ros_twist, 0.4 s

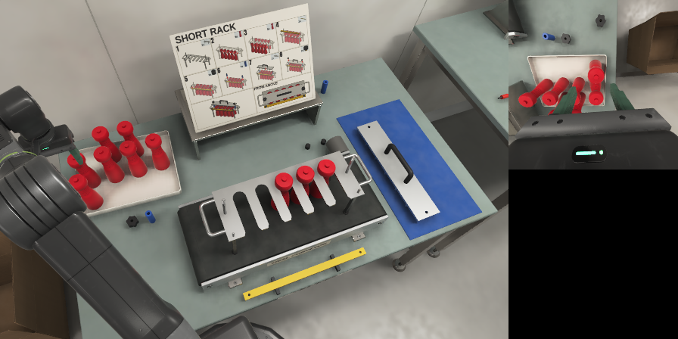R 715 103 244, -1 0 -100, 17 99 -1, 64. Base. Camera 40 -63 1082, 42 -26 -87, -51 -86 1

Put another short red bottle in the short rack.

twist: {linear: {x: 0.011, y: 0.012, z: -0.140}, angular: {x: 0.00, y: 0.00, z: 0.00}}
gripper: {position: 0.064}
cmd_vel: {linear: {x: 0.000, y: 0.000}, angular: {z: 0.000}}
